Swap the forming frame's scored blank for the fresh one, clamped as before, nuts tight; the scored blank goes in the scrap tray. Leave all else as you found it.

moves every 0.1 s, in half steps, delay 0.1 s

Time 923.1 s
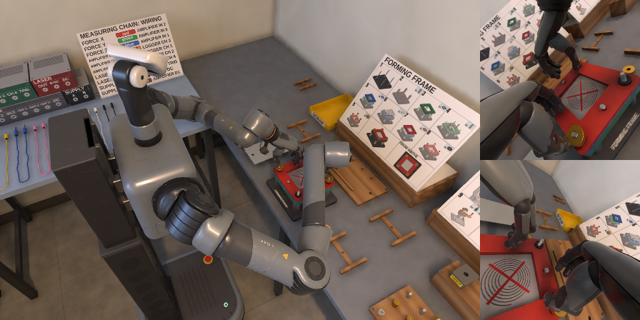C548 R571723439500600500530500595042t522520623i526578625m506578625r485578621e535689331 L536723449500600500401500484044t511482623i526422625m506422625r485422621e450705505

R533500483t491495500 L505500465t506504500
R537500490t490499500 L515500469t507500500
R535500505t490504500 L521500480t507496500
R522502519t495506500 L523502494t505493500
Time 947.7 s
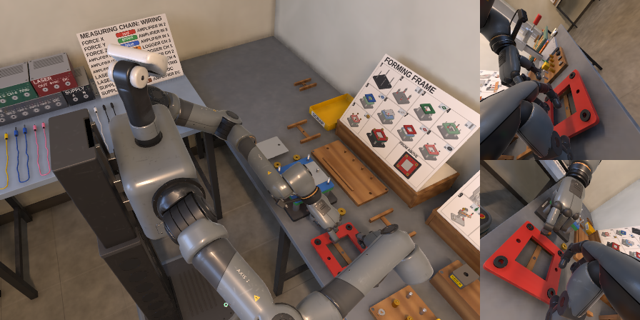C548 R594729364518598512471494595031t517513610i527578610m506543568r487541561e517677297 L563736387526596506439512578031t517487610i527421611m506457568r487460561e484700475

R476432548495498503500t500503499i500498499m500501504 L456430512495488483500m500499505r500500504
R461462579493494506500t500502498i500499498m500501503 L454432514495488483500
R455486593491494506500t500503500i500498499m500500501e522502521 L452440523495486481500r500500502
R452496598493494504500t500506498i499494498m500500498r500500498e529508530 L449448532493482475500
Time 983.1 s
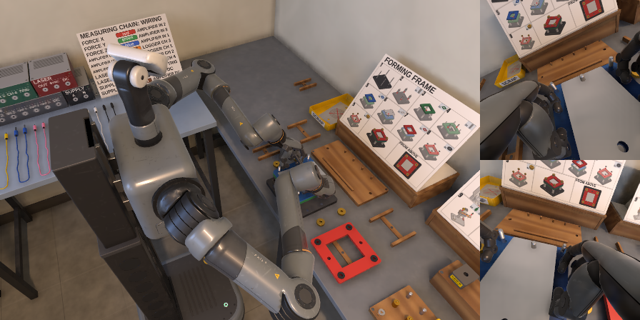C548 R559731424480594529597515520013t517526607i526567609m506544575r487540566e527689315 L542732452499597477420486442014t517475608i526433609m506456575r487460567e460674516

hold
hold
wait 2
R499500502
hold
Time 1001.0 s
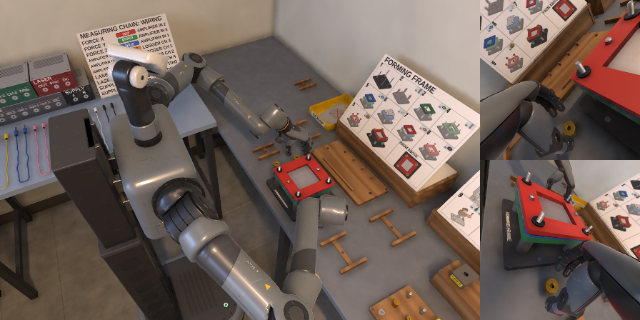C548 R565743403500600500531501595044t517516624i526576625m506578625r485577621e520677301 L551742478500600500401500484045t517483624i526423625m506422624r485422621e452670521

R500528500 L498528499t500499500i500501500m500501500
R499522498t500504500i500498500m500499500r500495500 L498524501t500495500i500503500m500502500r500505500
R500512500500496500500t500502500i500498500m500498500r500498500 L500512500500496500500t500499500m500502500r500503500e507506496
R500504500500492500500t500506500i499493500m500492500r501493500 L502504499500492500500t500493500i499508500m500507500r501507500e506498498
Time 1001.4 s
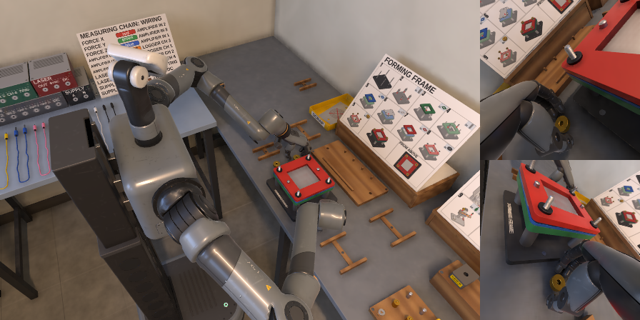C548 R565749404500600500530500595039t517519624i526574625m506575625r485574621e520680302 L551748478500600500401500484040t517481624i526425625m506424624r485426621e452674520

R499504498500498500500t500510500i499489500m500489500 L502500499500498500500t500490500i499511500m500512500
R499504498500506500500t500505499i500498500m500499500 L500500500500506500500t500499500i500501500m500501500
Rt500511498i500495499m500499499r500495500 Lt500494499i500503499m500501500r500505500
Rt501515496i499493498m500497499r500495500 Lt501489497i500506498m500503499
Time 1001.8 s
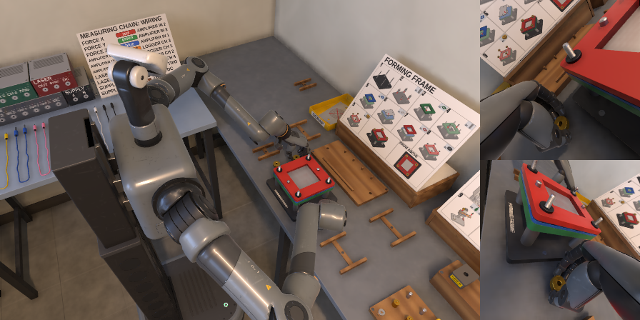C548 R565749404500600500530500596024t517526624i525567625m506567625r486567621e520680302 L551749477500600500401500483024t517473624i525434625m506432625r486433621e453673520

Rt501513497 Lt501486497i499508498
Rr500498500 Lr500502500
R499498498 L500496500i499507499m500504499r500502500
R499476498 L500474500
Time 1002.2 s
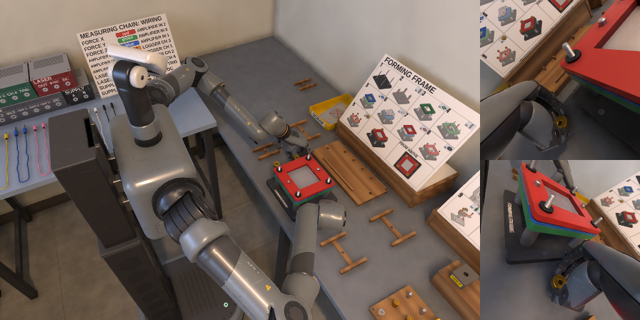C548 R565749404500600500530500595020t516530623i525566624m506566624r486563621e520681302 L551749477500600500401500484020t517470623i525435624m506432625r486437621e453673520

R500446500i499492498m500497499r500499500 L500446500i499508498m500505498r500502500
R500416500 L500418500t501489497
R498400499 L500402500
R495392503498500501500 L501396496e498442507
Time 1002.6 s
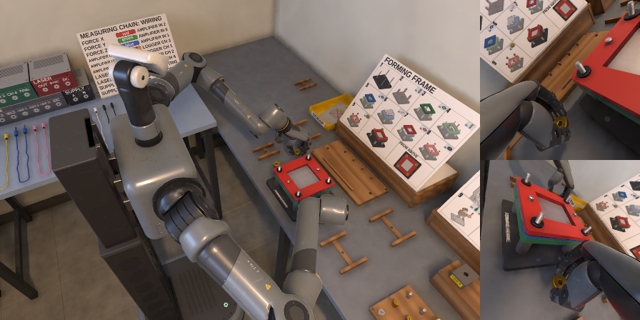C548 R565738404500600500530500595020t516530623i525566624m506567624r486562621e520675300 L551738478500600500401500484019t517470623i525435624m506432624r486439621e451668521

R486398510e506452498 L505398486
R460424527 L513420457500500500500
R433452545t502509498i499493498 L525446429
R423482552t502507498i499494498 L528478418
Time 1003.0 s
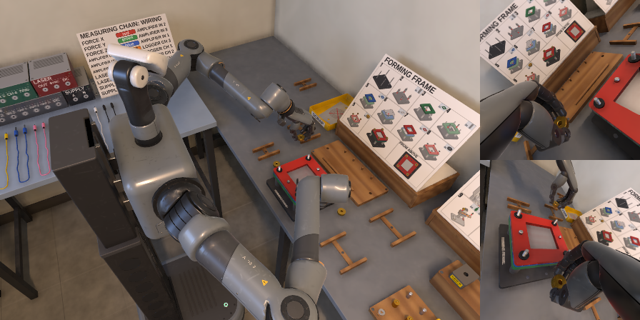C548 R561717406500600499530501595020t516530623i525566624m506567624r486561621e521665299 L552717473500600500401500484019t516470623i525436624m506432624r486439621e453657521

R428496548t502509498i499493498 L529494422
R449514532t502511497m500497499 L518514445
R474522517i499492498 L507524473
R489518507t501509498i499493499 L500518492
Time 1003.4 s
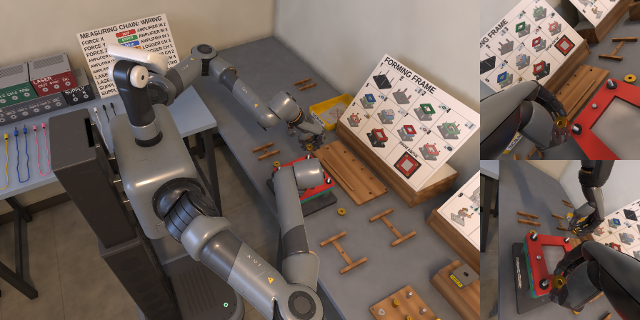C548 R546716416500600499530501595020t517530623i525566624m506566624r486561621e525671304 L557716458500600500401500484019t516470623i525436624m506432624r486439621e465660516

Rt501507498i500494499m500498499
L500500500
hold
hold
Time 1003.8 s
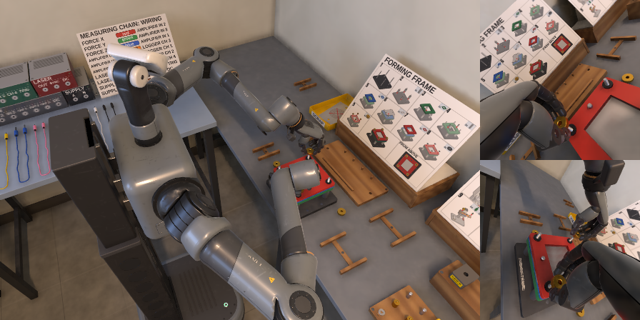C548 R545719417500600499530501595020t517529623i525566625m506566624r486561621e525673304 L558718457500600500401500484019t516470623i525436624m506432624r486439621e466661515

R500500500 L500500500
R501502502 L499502498
R501506502 L499506498
R500508500 L500510500
R500510500 L500510500
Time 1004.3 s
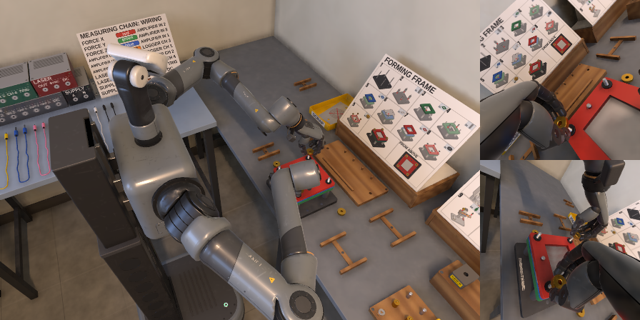C548 R545719417500600499530501595020t517529623i525566625m506566624r486561621e525673304 L558719457500600500401500484019t516470623i525436624m506432624r486439621e466662515

R500512500 L500510500
R500498500t501510498i500494498m500498500 L500500500
Rt501511498
Ri500493498m500497499
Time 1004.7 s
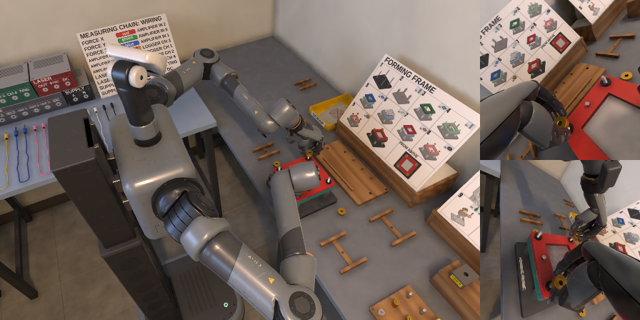C548 R545720417500600499530501595020t517529623i525565624m506566624r486561621e525673304 L557720456500600500401500484019t516470623i525436624m506432624r486439621e466662515

Lt503488497m500504499
hold
hold
R500500500 L500498500
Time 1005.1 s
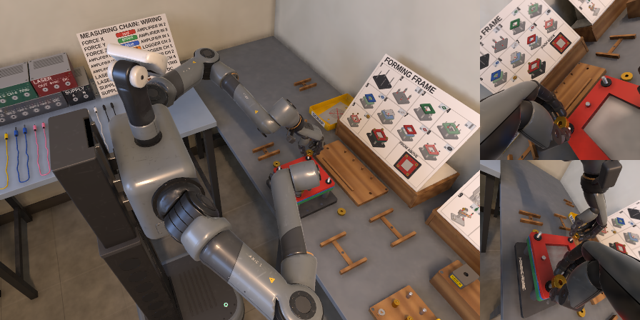C548 R545720417500600499530501595020t517530623i525566624m506566624r486561621e525673304 L558720457500600500401500484019t517470623i525436624m506433624r486439621e466662515

R498498501 L500494500
R495494503502502499500 L500490500
hold
R499502502 L500502500
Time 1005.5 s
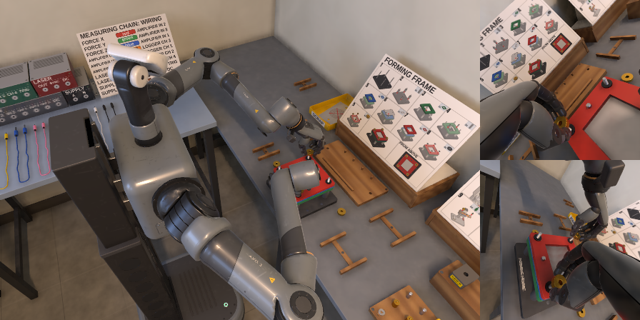C548 R545719417500600500531500595020t517530623i525566624m506566624r486561621e525673304 L558719457500600500401500484019t518470623i525436624m506433624r486439621e466662515

R498508501 L500508500
R500510500 L500512500
R500510500 L500510500
R500510500 L500510500
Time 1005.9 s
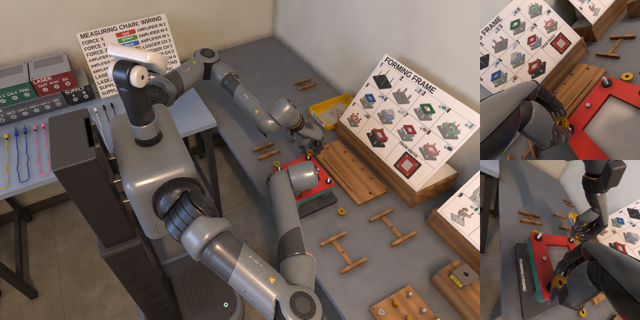C548 R545720418500600500531500595020t516530623i525566624m506566624r486561621e525674305 L558720457500600500401500484019t518470623i525436624m506433624r486439621e466662515

R500510500t502511497 L500514500500502500500
R501508502 L502514501t500488497m500503500
R500506500 L502508499
R500498500 L500496500
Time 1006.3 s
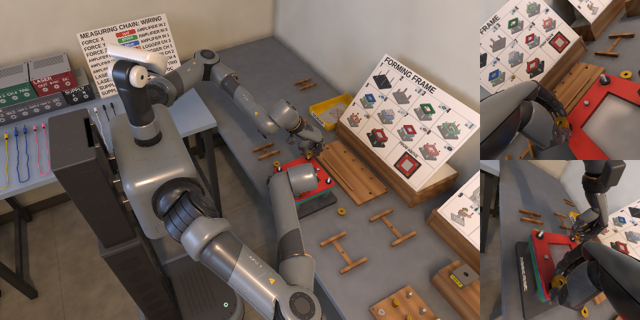C548 R544722418500600500531500595020t517530623i525565624m506566624r486561621e524675305 L558722457500600500401500485019t518470623i525436624m506433624r486439621e466664515

hold
L502498499
hold
hold
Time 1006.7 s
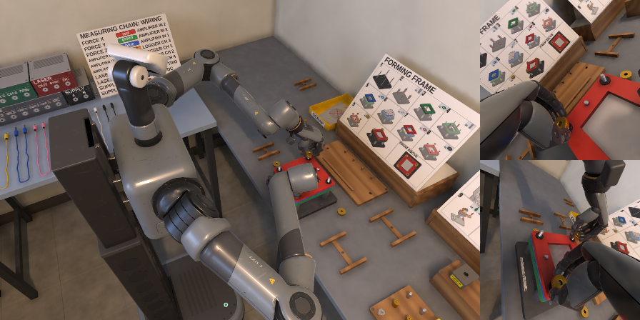C548 R545722418500600500531500595019t517530623i525565624m506566624r486561621e524675305 L558722457500600500401500485020t516471623i525436624m506433625r486439621e466664515

hold
hold
R501502502 L502500499499498498500
R501504502500498500500
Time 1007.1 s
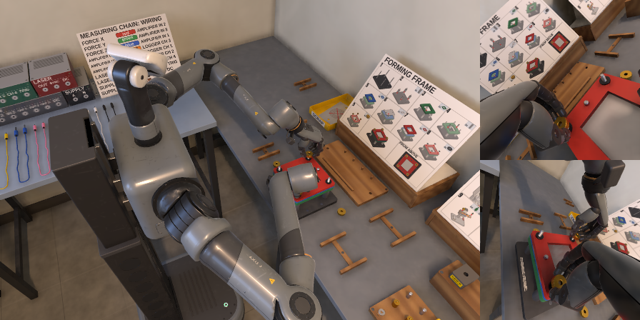C548 R544722418500600500531500595019t517530623i525565624m506566624r486561621e524675305 L558722457500600500401500485020t516471623i525436624m506433625r486439621e466664515

R501506502 L502504499
L502506499
R501502502 L502506499
L502506499
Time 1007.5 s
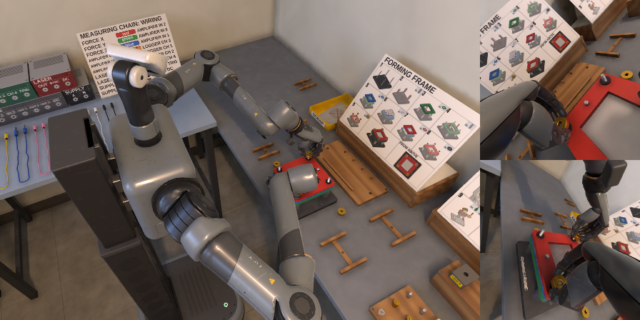C548 R545723418500600500530500595019t517529623i525565624m506566624r486561621e525676305 L558722456501600500401501484020t516471623i525436624m506433625r486439621e466664515

Lt503487497i500505499
hold
hold
R510500520t501507498i500496499m500498499 L523498508t502492498i500503499m500502499
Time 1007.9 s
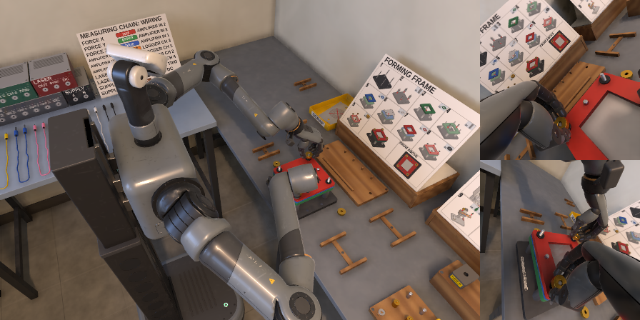C548 R545723418500600500530500595019t517529623i525565624m506566624r486561621e525676305 L557723457501600500401501484020t517471624i525437624m506433625r486439621e466665515

R514498538t500501500i500499500m500499500 L540496516t500499500i500501500m500501500
R506496538t500502500i500503501m500502501r500501500 L538496525t500498499i500498500m500498500r500499500
R496500532t501508499i500505501m500504501r500502500 L527500532t500492499i500496501m500496501r500498500
R496502530t501511498i500504500m500504500r500503500 L523502533t499488498i500496500m500496500r500497500
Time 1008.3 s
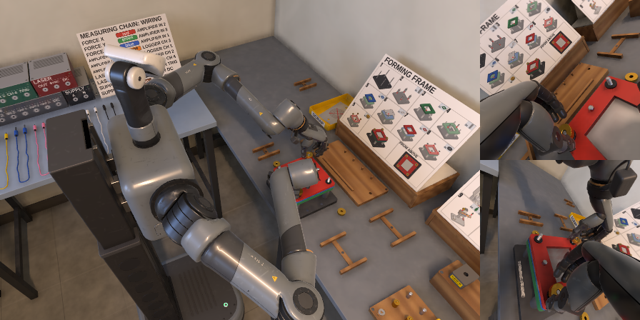C548 R545722422500600500531500595035t515514625i525565624m506566624r486562621e527679309 L562722458500600500401500485037t518488625i525437624m506433625r486439621e468664514

R499502533t501512499i500504500m500504500r500503500 L525502531t499485498i500496500m500496500r500497500
R513502532t500507498i501508500m500507500r499510500 L531502516t501487498i501492500m500493500r499490500
R525502524t498501498i501510500m500509500r499511500 L537502498t504495499i501489501m500491500r499486500
R528500511t497496498r499511500 L528500482i501491501m500494500
